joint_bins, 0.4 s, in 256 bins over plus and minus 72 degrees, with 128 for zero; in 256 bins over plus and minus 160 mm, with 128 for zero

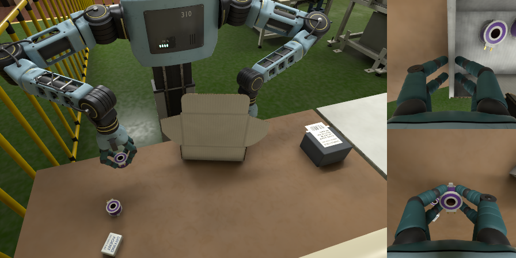R joints 70 70 -82 123 78 -84 -45, 390 -260 135, 1 0 -100, -14 99 0, 12, tips 20 -14 129, 19 14 129, -19 20 131, -19 -22 131. L joints 65 65 -98 134 -124 73 -35, 322 194 61, 8 -2 -100, -33 -94 0, 11, tips 18 14 130, 19 -14 130, -19 -14 130, -19 14 130. Torso joints 793. Base. Camera 882 -137 696, -69 16 -70, 26 96 -3

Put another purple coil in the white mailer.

128 128 128 128 128 128 128 0 128 128 128 128 128 128 128 128 128 128 128 128 128 119 130 123 129 131 138 0 128 118 122 128 144 118 128 143 118 128 113 119 128 128 128 128
